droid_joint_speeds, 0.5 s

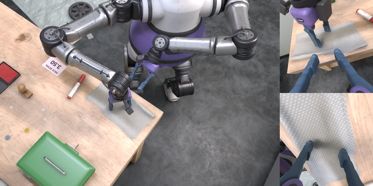R joints 98 65 -94 115 94 -91 -135, 429 -318 26, 0 0 -100, 8 -100 0, 67. L joints 107 -12 -101 106 -131 60 89, 353 -237 70, 50 -58 -64, -75 -66 1, 41. Torso joints 153. Camera 878 -371 1108, -41 12 -90, 16 98 6

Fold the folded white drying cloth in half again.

[0.14, 0.02, -0.04, -0.02, -0.12, -0.05, 1.06, 0.60, -0.04, -0.19, -0.01, -0.35, 0.07, 0.04, -0.04, 0.59, -0.001]
